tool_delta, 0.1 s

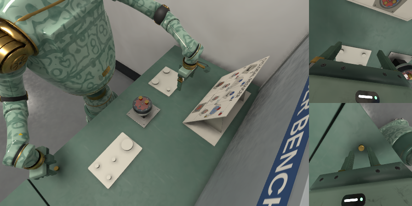R -446 759 152, 0 100 0, -33 0 94, 39. L 162 695 576, 0 100 0, -64 0 -77, 108. Base. Camera 806, -1 84 54, 100 1 0

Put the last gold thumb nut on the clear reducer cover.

R500502506500500500500 L500500500500500500500 B500500500
